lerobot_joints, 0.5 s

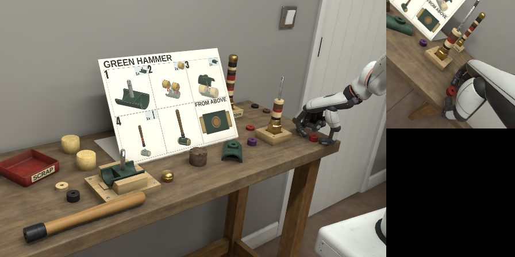R joints 28 5 129 50 39 -108, 532 -110 -2, 4 1 -100, 93 37 4, 23, tips 24 35 155, 24 97 157, 9 62 105, -14 57 94, -30 55 84. Torso joints 430. Base. Camera -366 848 561, 80 -44 -41, -45 -89 7
{"j1.pos": 27.9, "j2.pos": 4.7, "j3.pos": 129.0, "j4.pos": 50.2, "j5.pos": 39.2, "j6.pos": -108.0, "grip.pos": 17, "thumb_x.pos": 23.7, "thumb_y.pos": 35.3, "thumb_z.pos": 154.8, "index_x.pos": 23.9, "index_y.pos": 97.5, "index_z.pos": 156.8, "middle_x.pos": 9.2, "middle_y.pos": 62.2, "middle_z.pos": 105.0, "ring_x.pos": -13.7, "ring_y.pos": 57.1, "ring_z.pos": 93.7, "little_x.pos": -30.1, "little_y.pos": 55.2, "little_z.pos": 84.2, "t1.pos": 430.1, "forward.pos": 0.0, "left.pos": 0.0, "turn_left.pos": 0.0}

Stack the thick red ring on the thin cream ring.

{"j1.pos": 28.0, "j2.pos": 4.6, "j3.pos": 129.2, "j4.pos": 50.4, "j5.pos": 39.3, "j6.pos": -108.3, "grip.pos": 12, "thumb_x.pos": 24.6, "thumb_y.pos": 40.6, "thumb_z.pos": 154.9, "index_x.pos": 24.8, "index_y.pos": 92.5, "index_z.pos": 156.8, "middle_x.pos": 9.2, "middle_y.pos": 61.8, "middle_z.pos": 104.5, "ring_x.pos": -13.7, "ring_y.pos": 57.5, "ring_z.pos": 92.8, "little_x.pos": -30.2, "little_y.pos": 55.8, "little_z.pos": 83.7, "t1.pos": 430.0, "forward.pos": -0.1, "left.pos": -0.3, "turn_left.pos": 0.0}
